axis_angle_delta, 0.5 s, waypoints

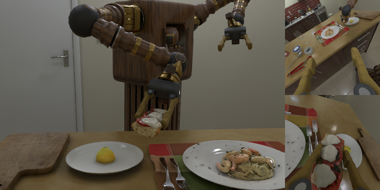R 426 -511 109, 19 -76 -62, -94 -33 12, 56. L 383 69 275, 37 -79 -49, -92 -37 -9, 100. Camera 909 -1105 339, -64 74 -21, 75 66 0

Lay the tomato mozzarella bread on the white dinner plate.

right position: 10.3 8.5 -2.0; rotation: -0.04 0.21 -0.98 13.7; gripper: 5.5
left position: 0.0 0.0 0.0; rotation: 0.03 -0.53 -0.84 0.1
